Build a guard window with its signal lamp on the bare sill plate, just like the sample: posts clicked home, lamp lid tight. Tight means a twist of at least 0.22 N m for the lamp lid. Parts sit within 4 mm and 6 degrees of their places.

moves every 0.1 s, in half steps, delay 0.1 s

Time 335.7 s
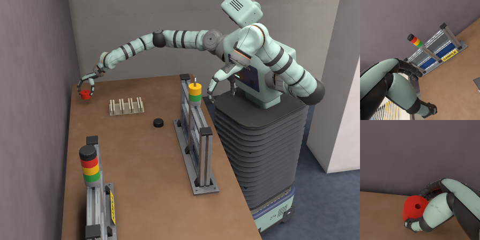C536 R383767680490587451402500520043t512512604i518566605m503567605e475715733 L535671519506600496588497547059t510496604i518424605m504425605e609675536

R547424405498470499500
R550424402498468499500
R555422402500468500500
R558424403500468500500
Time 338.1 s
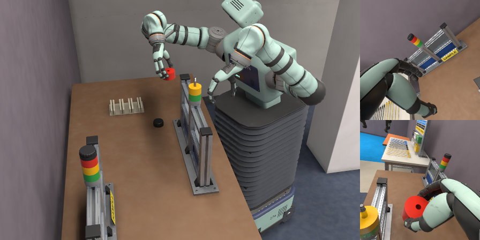C536 R497686589547587483466500406042t513512604i518566605m503567605e472684682 L535671519505600496588497547059t510496604i518424605m504425605e609675536

R590474499
R568482503
R542500503
R518512503
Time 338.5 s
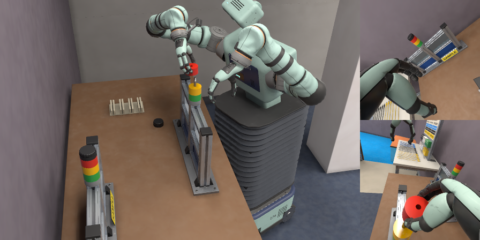C536 R515682588546587484468500405042t513512604i518566605m503567605e475678679 L535671519505600496588497547059t510496604i518424605m504425605e609675536

R505510504
hold
hold
hold
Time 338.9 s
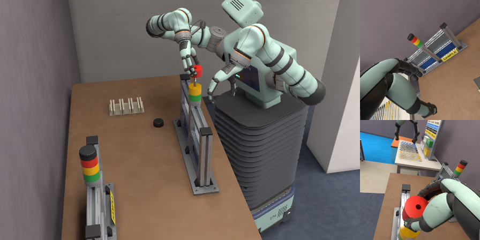C536 R516684588547587484468500405042t513512604i518566605m503567605e475679679 L535671519505600496588497547059t510496604i518424605m504425605e609675536

hold
hold
R498498506
hold
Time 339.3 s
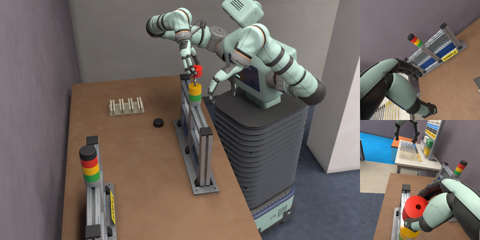C536 R516684588547587484468500405042t513512604i518566605m503567605e474679679 L535671519505600496588497547059t510496604i518424605m504425605e609675536

hold
hold
R501500503499500502500
R503504503501500507500
R504506502504500510500
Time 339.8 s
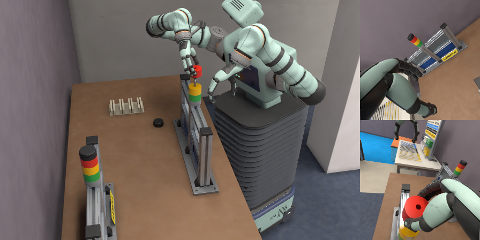C536 R516685589545588484468500405042t513512604i518566605m503567605e475679679 L535671519505600496588497547059t510496604i518424605m504425605e609675536

R504506502503500508500
R501506503500500504500
R500506504
R500504504
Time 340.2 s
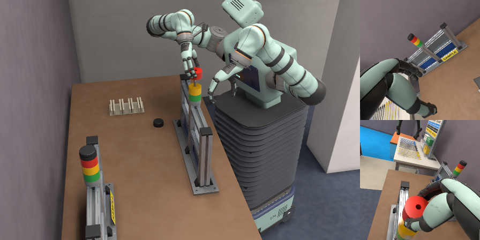C536 R516687588541590486468500405042t513512604i518566605m503567605e475679678 L535671519505600496588497547059t510496604i518424605m504425605e609675536

R501504503
R501506503
R501506503
R500506504
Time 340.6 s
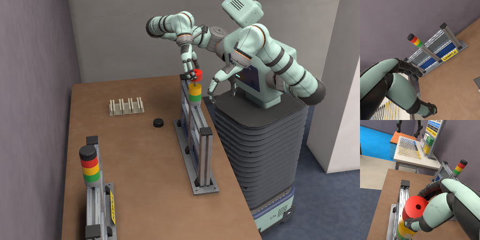C536 R516689588541590485468499405042t513512604i518566605m503567605e474680679 L535671519505600496588497547059t510496604i518424605m504425605e609675536

R500504504
hold
R501498503
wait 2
R501508503
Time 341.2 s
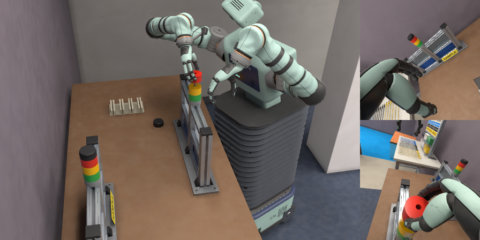C536 R516690588541590486468500405042t513512604i518566605m503567605e474680679 L535671519505600496588497547059t510496604i518424605m504425605e609675536

R501526503
R500532504
R500526504
R503516503
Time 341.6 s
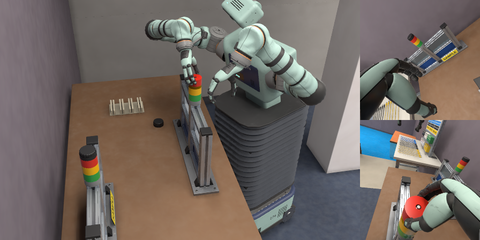C536 R516696588541590485468500405042t513512604i518566605m503567605e473684679 L535671519505600496588497547059t510496604i518424605m504425605e609675536

hold
R501500503
hold
Rt500513498i500492499m500497499
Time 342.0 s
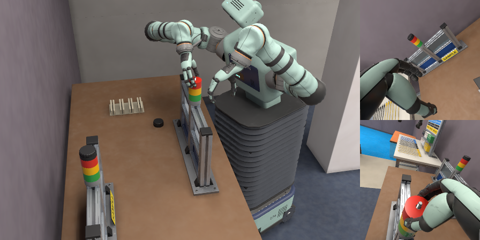C536 R516697588541590485468499405042t514512604i518566605m503567605e473685679 L535671519505600496588497547059t510496604i518424605m504425605e609675536

Rt496489500i500509500m500509501
Rt496487500i499509500
Ri498509500m501509501
Rt498489499i499509499m500508500
Rt499495499m500505499
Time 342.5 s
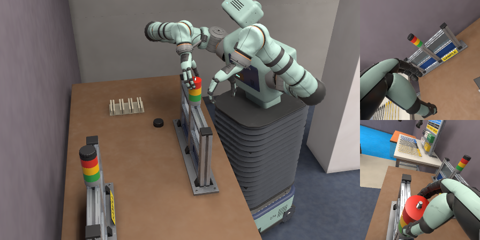C536 R516698588541590486468500405064t510500604i517576605m504577606e473685679 L535671519505600496588497547059t510496604i518424605m504425605e609675536

Rt499499500i501504500
Rt500502500
hold
hold
R493482506t503499500i500501500
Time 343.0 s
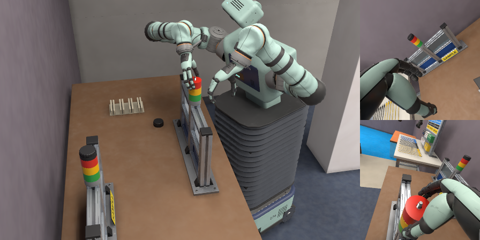C536 R516697588541590486468500405068t509499604i518580605m504580605e473685679 L535671519505600496588497547059t510496604i518424605m504425605e609675536

R485464509
R480454511
R479454515
R476476520
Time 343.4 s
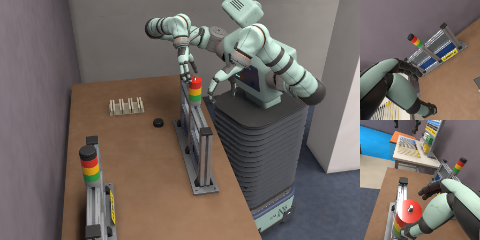C536 R512689590541590486468500405070t512498604i518581605m504580605e473681681 L535671519505600496588497547059t510496604i518424605m504425605e609675536

R473502528
R469528537501500503500
R465548546
R456566557502500505500
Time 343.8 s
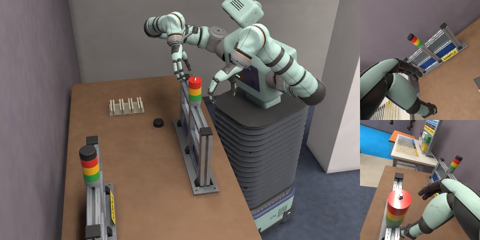C536 R505695597540590486468499405070t512498604i518581605m504580605e470686690 L535671519505600496588497547059t510496604i518424605m504425605e609675536

R449578565504500506500
R447574564502500505500
R449566559502500505500
R456550547503500503500
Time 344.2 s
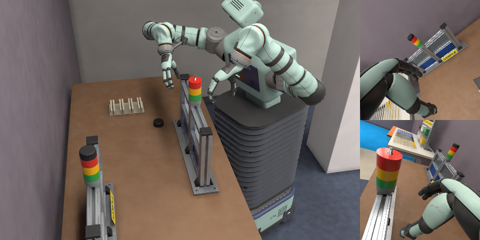C536 R493712611536592486467499406070t512498604i518581605m504580605e468696708 L535671519505600496588497547059t510496604i518424605m504425605e609675536

R466536533503500503500
R484518517
R498504506
hold
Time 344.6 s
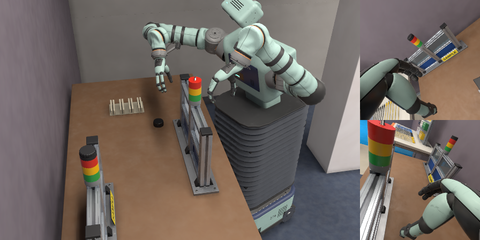C536 R488717615535593487467499406070t512498604i518581605m504580605e468699713 L535671519505600496588497547059t510496604i518424605m504425605e609675536

R502496501
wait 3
R502496501
hold
hold
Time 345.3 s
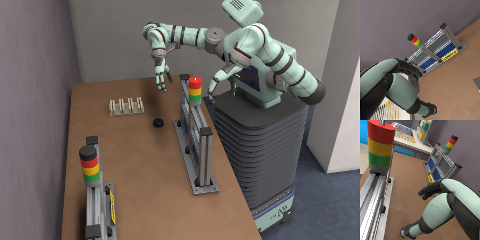C536 R488717615535593488467500406070t512498604i518581605m504580605e468699713 L535671519505600496588497547059t510496604i518424605m504425605e609675536

R502496501 L503494503
R503486499e501494494 L505482504e500486504
R502468501499500502500e508472497 L507464505499500502500e505466509
R503452503e514452502 L508448508e506450511
R505446504e516444503 L508444508e503442514
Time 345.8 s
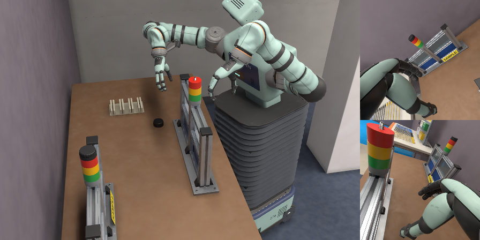C536 R488712614534593487467499405070t512498604i518581605m504580605e470692713 L536665519505600496588498547059t510496604i518424605m504425605e611668538

R503448503e513446499 L503446503e496446514
R500454500e512454498 L496456498e493454512
R496466498e510464498 L493468497e496462509
R496478498501500498500e509472499 L494480498e499468506
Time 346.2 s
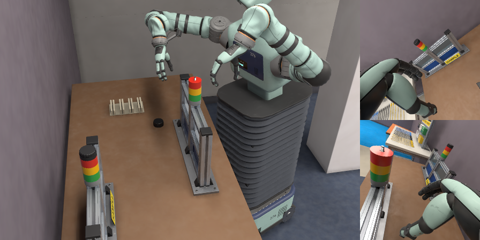C536 R488701615534593487467499405070t512498604i518581605m504580605e473681714 L536654519505600496588498547059t510496604i518424605m504425605e611657540

R498492499e507484499 L498492499500500500500e502482501
hold
hold
L502498501
